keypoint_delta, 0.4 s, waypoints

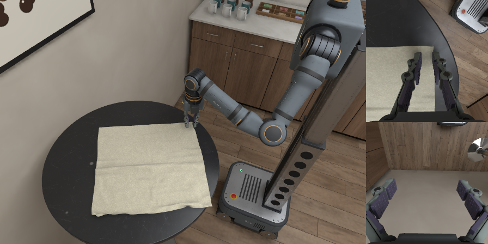R 372 490 1387, 0 100 0, -38 0 -93, 106. L 75 808 757, 0 100 0, 99 0 14, 20. Camera 1908, 4 73 69, 100 -5 0

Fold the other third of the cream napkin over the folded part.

R499500500 L492503498489499500514499503
